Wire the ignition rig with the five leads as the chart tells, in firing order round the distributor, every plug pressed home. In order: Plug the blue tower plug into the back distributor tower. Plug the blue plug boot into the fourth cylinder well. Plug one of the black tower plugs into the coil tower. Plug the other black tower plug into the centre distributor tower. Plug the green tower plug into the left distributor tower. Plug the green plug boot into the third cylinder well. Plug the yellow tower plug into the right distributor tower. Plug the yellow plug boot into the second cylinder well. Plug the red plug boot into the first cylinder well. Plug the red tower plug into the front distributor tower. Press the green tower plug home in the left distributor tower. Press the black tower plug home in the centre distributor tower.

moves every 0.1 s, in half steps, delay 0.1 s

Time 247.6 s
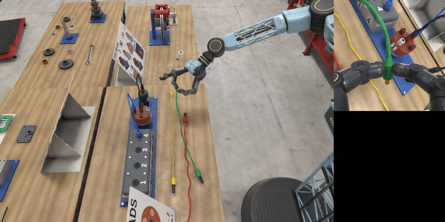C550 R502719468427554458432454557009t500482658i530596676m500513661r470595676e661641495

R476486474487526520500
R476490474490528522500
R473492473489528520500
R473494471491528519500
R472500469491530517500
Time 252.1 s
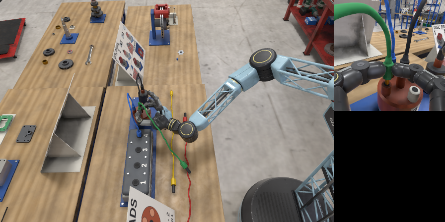C550 R457731448417505555555498583008t500482658i530594676m500513661r470595676e603683469

R500508500
R500510500e495498497
R500512500e489488497
R500510500e487482498
R500514500e487482498
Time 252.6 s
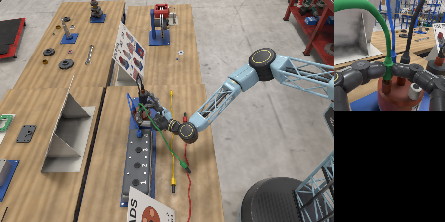C550 R457733448417504555555498583008t500482658i530594676m500513661r470595676e602683468

R500512500
R500512500
R500514500
R500516500
hold
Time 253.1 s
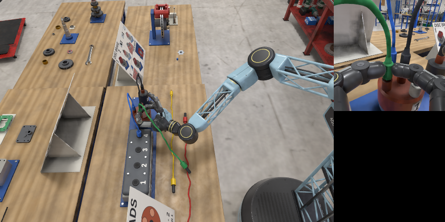C550 R457734448417504556556499583008t500482658i530594676m500513661r470595676e600681468

hold
hold
hold
R500510500
R500512500
R500514500
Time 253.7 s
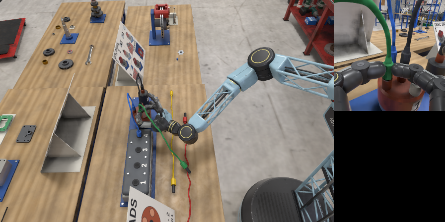C550 R457735448417504556556499583008t500482658i530594676m500513661r470595676e600681468

R502514499
R502516499
hold
R502518499t500517489m500473481
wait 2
R502514499
R502508499
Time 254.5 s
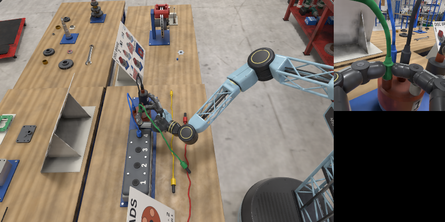C550 R457735448417504556556499583008t500482658i530594676m500513661r470595676e600681467

R502502499
R502498499
R502496499
R502492499
hold
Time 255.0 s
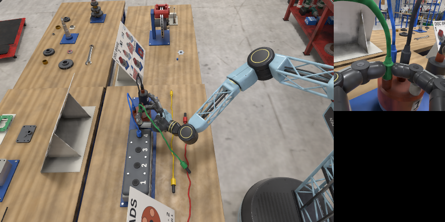C550 R457735448417505556556499583008t500482659i530594676m500513661r470595676e600681468

R500490500
hold
hold
hold
R502496499t500513492m500479486
R502498499t500505498m500492496
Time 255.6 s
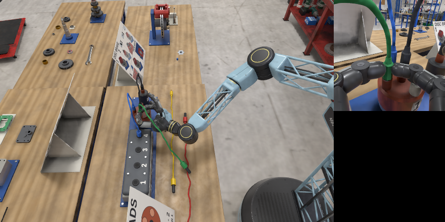C550 R457735448417505556556498583008t500482658i530594676m500513661r470595676e600680468

Rt500499500m500500501
R504498499m500501500
R512498492t500499500
R525496484t500499500m500502500
R540496474t500497500i500506497m500504500r500505497
R555494467t500494499i500518491m500507499r500516491
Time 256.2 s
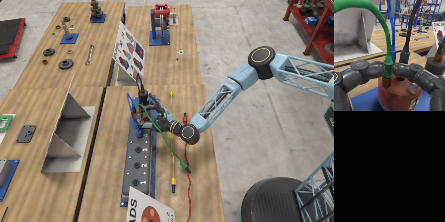C550 R459734446417505555555498583010t500481659i530594676m500514661r470595676e601680469

R573496470t500491500i500520489m500509499r500517491e535504521
R588498480499500498500i500516490m500508499r500516490
R596500492493502492500t500496500i500513490r500514490
R598500500488504487500t500499500i500510492r500512491e566490539
R596502501484506482500i500508494r500509493
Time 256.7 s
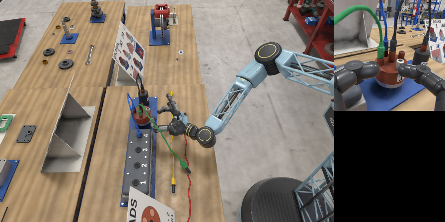C550 R478733441417508555555498583029t500473658i530616664m500524660r470615664e611679475

R594502495484506480500
R589502478483508478500e546492522
R584508460483508478500i500501499
R577510444483508478500
R570508433484508480500
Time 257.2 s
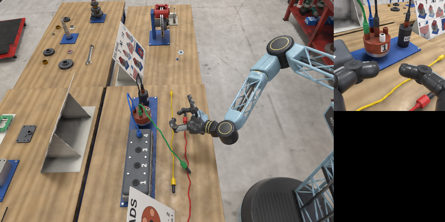C550 R504734435424532557560500580029t500473658i530623659m500525660r470624657e625677482

R561506426484510480500
R553508420483510478500e468540476
R543510412483510478500
R533512409483510478500e436528460
R518514405481512477500e413502453
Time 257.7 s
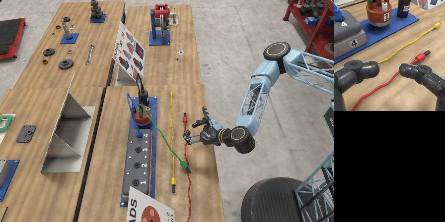C550 R518736418434551556565501576029t500473658i530623658m500525660r470624657e620684478

R503520403478512475500e399484447
R490526403476512476500e398478443
R485528408479512477500e399462442
R482528420480510481500e409450448
R478526433483508484500e422444454
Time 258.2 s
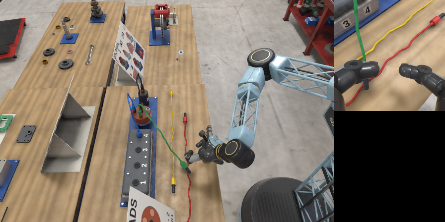C550 R519743391453573550573500568029t500473658i530623658m500525660r470624657e592677463

R481520451486506488500e441448463
R483512465491504492500e457454473
R490506482494502495500
hold
hold
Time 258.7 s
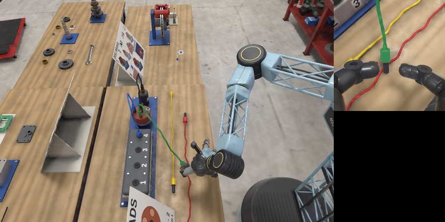C550 R515747382461580546576500565029t500473658i530623658m500525660r470624657e582669456

hold
R496502499501502496500t500499500m500502500e488480493
R492502500503504491500t500498500m500503500e473466481
R485502500506508484500e462454470
R483506499506510477500e455448459
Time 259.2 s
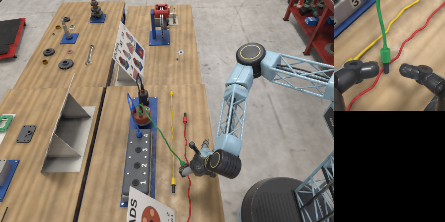C550 R515747382465581547577496563032t500472658i530623658m500527660r470624657e578663453

R477510500507512473500e447444447
R476516503507516469500e448452443
R475518505507518467500e451460439
R478522509505516469500e455466438
R485532513503512476500e467476453
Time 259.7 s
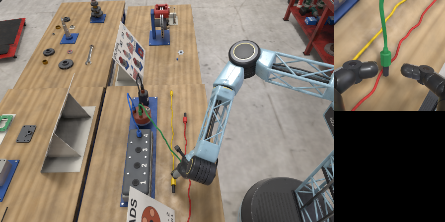C550 R509751383493583555581472552034t500471658i530623658m500528660r470624657e565652438

R490536515502508487500
R496534520
R499530519
R501522516
R501516512
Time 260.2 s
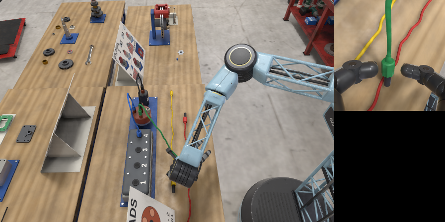C550 R508759387503582557581464547034t500471658i530623658m500528660r470624657e563652435

R500508506
hold
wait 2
Rt500505500m500496500
Rt500506500m500495500
Rm500495500
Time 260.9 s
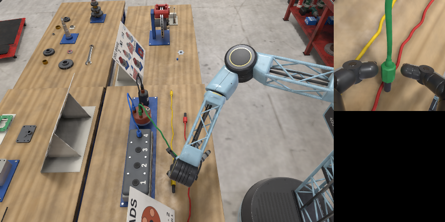C550 R508761388503582557581464547033t500471658i530623658m500527660r470624657e563653436

Rt500504500m500495500
Rm500495500
Rt500502500m500495500
Rt500503500m500495500
Rt500500499i500501499m500498499
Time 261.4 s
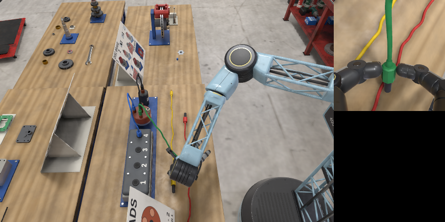C550 R508761388503582557581464547020t500477659i530623658m500520660r470624657e563653436

Rt500501498i500499501m500496497r500498502
Rt500503497i500495504m500493496r500494505
Ri500491507r500491507
Rt500505498i500491507m500493497r500492507
Ri500492506r500492506
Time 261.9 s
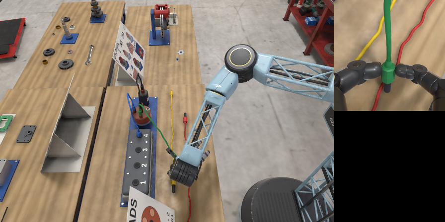C550 R508761388503582557581464547018t500477657i530618662m500518659r470619662e563653436

Ri500492505r500492506
Ri500492505m500493497r500492505
Rt500505498i500492505r500492505
Ri500492505r500494504
Ri500493504r500493504
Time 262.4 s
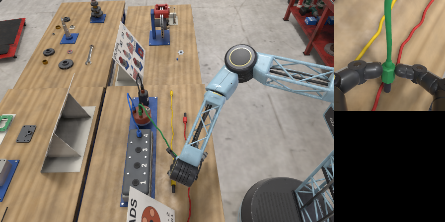C550 R508761388503582557581464547017t500478658i530605672m500518659r470606671e563653436

R500498500
R500496500r500498501
R499490502i500498501r500498501
R499486502499500498500
R496482501
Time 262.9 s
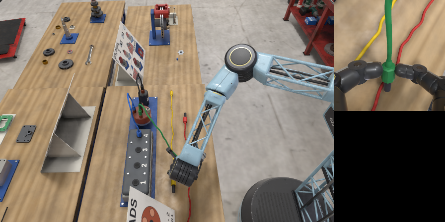C550 R508760389503582557581464547017t500478658i530599675m500518660r470601674e563653436

R496480501
R496476501
R497472503
R495470504
R495470504
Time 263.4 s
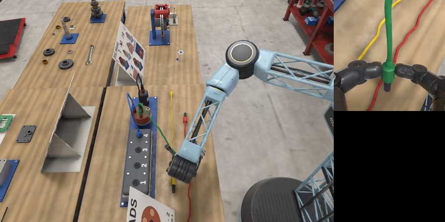C550 R507755389503582557580464548017t500478658i530598675m500518660r470600675e564649436

R495474504
R497478503
R497484503
R498492501
hold
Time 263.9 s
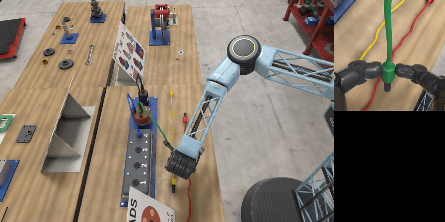C550 R506748390503582556580464548017t500478658i530598675m500518660r470600675e564645437

hold
R496492501501498504500t500507497m500488495
R492482502504496507500t500509496m500485493e504490505
R487470506508492512500r500499500
R481462506511490516500t500510495i500499500m500485492
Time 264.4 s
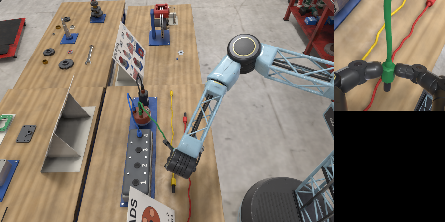C550 R504746390501582558580465548016t500478658i530598675m500517660r470600675e564643437

R473454508514488521500r500499500
R469450507517486522500i500499500r500497501
R464452506518486524500i500498501
R464458506516486525500e497470488
R462464507516486526500
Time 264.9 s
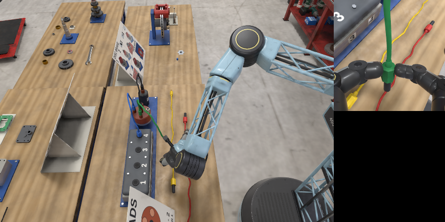C550 R497735392480572566580473553015t500479658i530597676m500517660r470596676e564633435

R461468508516488526500
R460470506516488526500
R461476508516488526500
R457478511517488528500
R455478509517490528500
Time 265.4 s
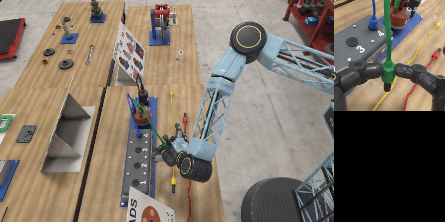C550 R486727394458556572579484559015t500479658i530595676m500517660r470596676e562628431

R448482509517490528500e488508481
R441488511517490528500
R430500517514492527500
R422508519514494525500
R430516517510494520500
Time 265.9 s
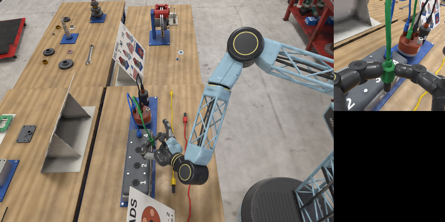C550 R469723398440531574577496564015t500479658i530595676m500517660r470596676e557631424

R441518513506494515500
R457516511505496509500
R471512507504498505500
R484508503501498504500
hold
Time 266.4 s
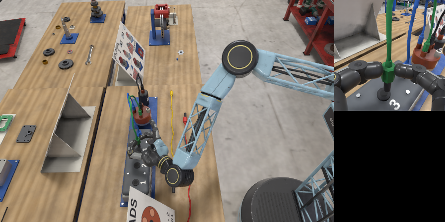C550 R457726400436521574575499566015t500479658i530595676m500517660r470596676e555636419

hold
hold
hold
R499508498
R498516494
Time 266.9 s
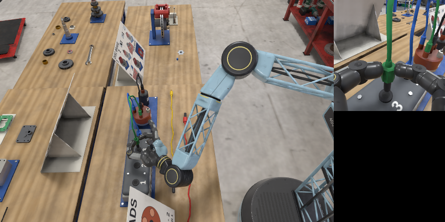C550 R456726400435520573575500567015t500479658i530595676m500517660r470596676e555637419

R498520494
R499516496
R500512500
R501508502
hold
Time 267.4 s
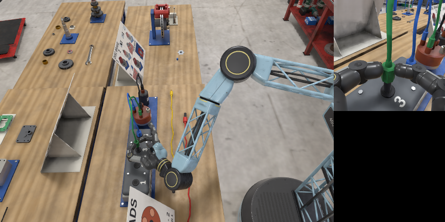C550 R456730400435520573575500566015t500479658i530595676m500517660r470596676e554640418

R500500500
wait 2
R501500502t500514493i500501499m500478488
Rt500517491i500500499m500474484
R502502501t500517490m500473483
R502504499t500518490r500499500
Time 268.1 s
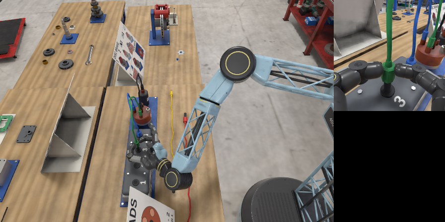C550 R456731400435520573575500566015t500479658i530595676m500517660r470596676e554640418

R502508499
R500512500i500500501
R500514500
R501516498
R501514498
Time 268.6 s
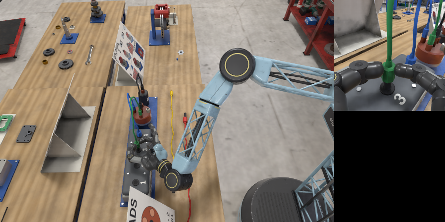C550 R456733400435520573575500566014t500480658i530596676m500517660r470595676e554642417

R499516498
R500518500
R500522500
R500520500
R502520499
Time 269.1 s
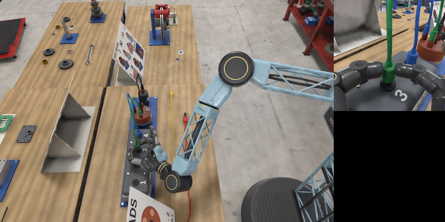C550 R456736400435520573575500566014t500480658i530595676m500517660r470595676e553645416

R502522499
R502524499e500520500
R502522499
R502518499
hold
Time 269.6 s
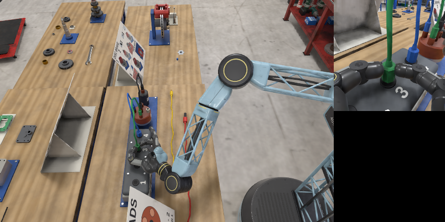C550 R456739400435520573575500566014t500480658i530595677m500517660r470595676e553647416

hold
hold
R500514500
R502516499
R502518499
R501518502
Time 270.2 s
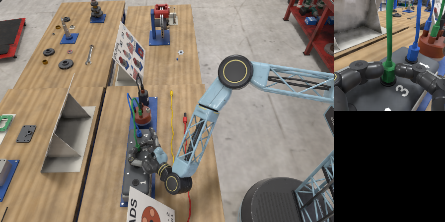C550 R456740400435520573575500566014t500480658i530595677m500517660r470595676e553648416

R501518502
R501520502
hold
R501522502
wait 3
R501516502
R501508502
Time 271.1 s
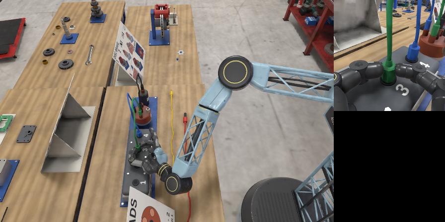C550 R456740400435520573575501566014t500480658i530595677m500517660r470595676e553648416

R501502502
R501498504
R501494502
R501490502
hold
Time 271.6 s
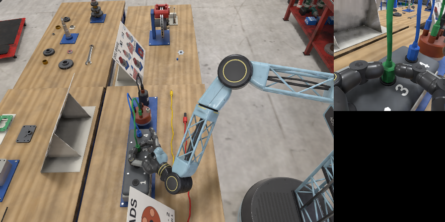C550 R456740400435521573575500567014t500480658i530595677m500517660r470595676e553647416

R500488500
R500488500
hold
hold
hold
R502498499
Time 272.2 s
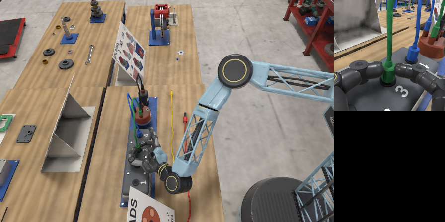C550 R456739400435520573575500567014t500480658i530595677m500517660r470595676e553647416

R502506499
R502512501
R502516501
R502522499499500498500
R502526499
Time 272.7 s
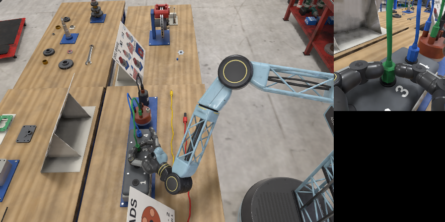C550 R456740400435519573575500566014t500480658i530595677m500517660r470595676e553648416

R502528499
R502526499
R502528499
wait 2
R502520499
R502514499
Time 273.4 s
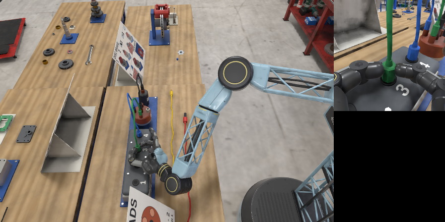C550 R456740400435519573575500566014t500480658i530595677m500517660r470595676e553648416

R502508499
R500502500
R500498500
R500496500
R500494500
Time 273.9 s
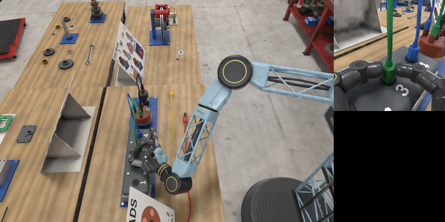C550 R456740400435520573575500566014t500480658i530595677m500517660r470595676e553647416

hold
R500494500
hold
hold
R500492500
R500490500
R500488500
R500486500
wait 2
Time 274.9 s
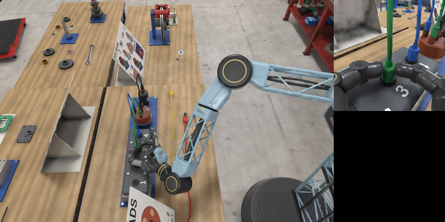C550 R456739400435520573575500566014t500480658i530595677m500517660r470595676e553646416

hold
R501488502
R501486502
R501482502
R501482502
R501482502
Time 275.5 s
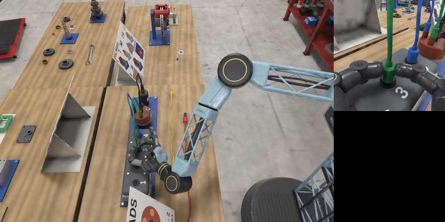C550 R456738400435520573575500567014t500480658i530595677m500517660r470595676e553646416

R501484502
hold
hold
hold
R501496502
R501502502
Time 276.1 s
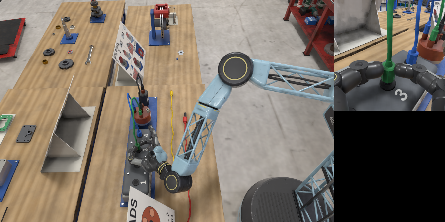C550 R456737400435520573575500567014t500480658i530595677m500517660r470595676e553645416

R501508502
R501516502
R502522499
R502528499
R502534499
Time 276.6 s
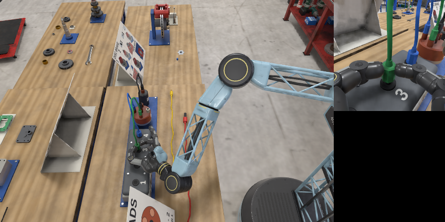C550 R456737400435519573575500566014t500480658i530595677m500517660r470595676e553646416

R501534502
R501532502
R502530501
R501530502e500524500
R501532502
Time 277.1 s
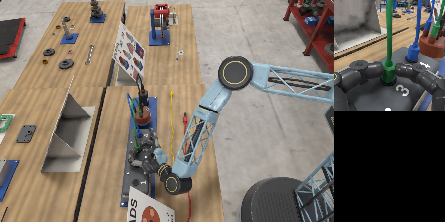C550 R456740400435519573575501566014t500480658i530595677m500517660r470595676e553648415

R500534500
R500534500
hold
hold
hold
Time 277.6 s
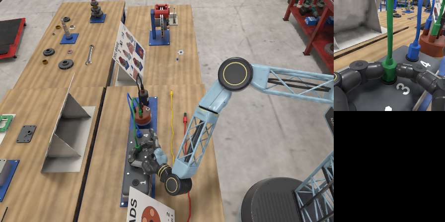C550 R456741400435519573575501566014t500480658i530595677m500517660r470595676e553650415

R501522502
R502516501
R501510502
R500502500
R500498500
R501494502
